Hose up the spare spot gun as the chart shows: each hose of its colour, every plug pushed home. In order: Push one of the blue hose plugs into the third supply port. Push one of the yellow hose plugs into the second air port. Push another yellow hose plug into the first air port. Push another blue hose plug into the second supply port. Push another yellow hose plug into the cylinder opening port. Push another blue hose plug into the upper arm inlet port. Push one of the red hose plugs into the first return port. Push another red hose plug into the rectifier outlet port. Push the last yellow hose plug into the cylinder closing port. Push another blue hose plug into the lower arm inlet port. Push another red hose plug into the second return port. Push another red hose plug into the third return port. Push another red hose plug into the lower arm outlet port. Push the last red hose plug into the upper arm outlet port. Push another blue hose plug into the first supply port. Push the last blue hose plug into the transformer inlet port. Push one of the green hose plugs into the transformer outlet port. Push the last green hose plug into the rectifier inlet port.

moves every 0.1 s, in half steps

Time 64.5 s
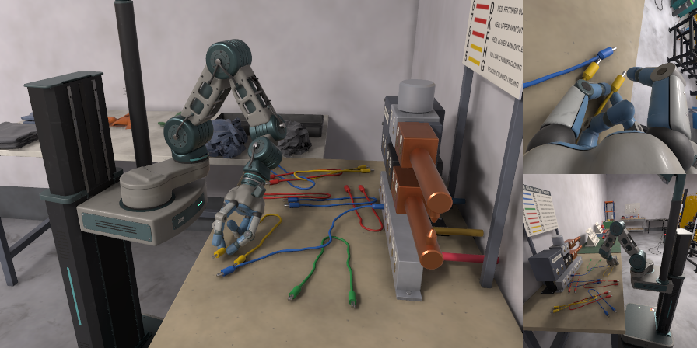C522 R476642488463570438415501552004t500489658i550500657m500512657r523500598e478540555

hold
Rt500502499m500487495
Rt500504498m500486493
Rt500505497m500484491
Rt500508496m500483490
Rt500510495i493500503
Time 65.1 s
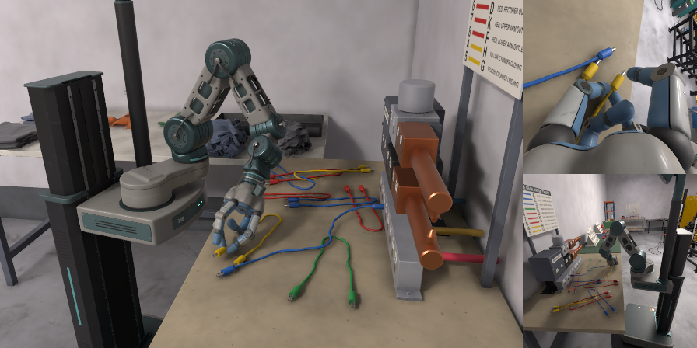C522 R476642488463570439415501552003t500488658i550500657m500510657r523500598e477540555

Rt500512495
Rt500514494i493500503
Rt500516493i490500501
Rt500517491i488500499m500483490
Rt500517489i487500499m500483490
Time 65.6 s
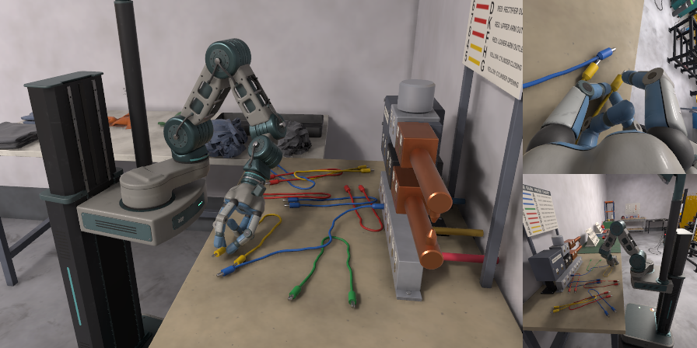C522 R476642488463570439415501552003t500490659i539500660m500511658r523500598e477540555

Rt500517488i487500498m500483490
Ri489500498
Rt500517487i493500499
Rt500519486
Rt500520486i496500499m500484490
